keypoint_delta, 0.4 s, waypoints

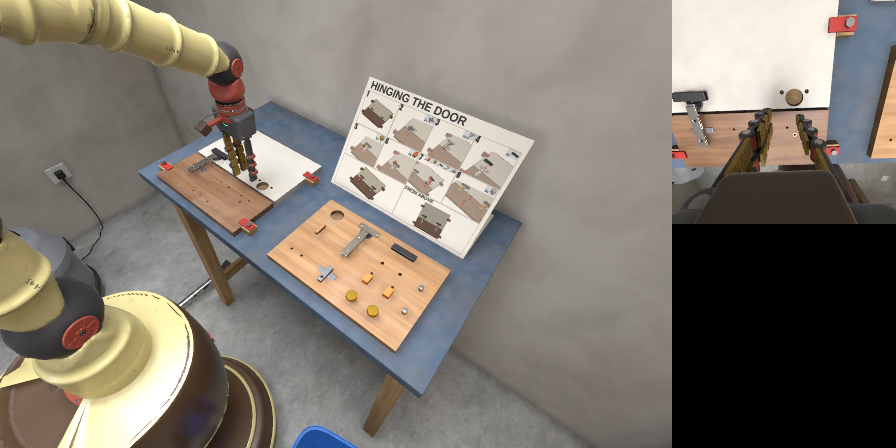R -226 575 683, -1 100 1, 78 1 -63, 39. Base. Camera 642, 2 76 65, 100 -2 0

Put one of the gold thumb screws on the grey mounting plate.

R598501377502500499502499499 B500500500
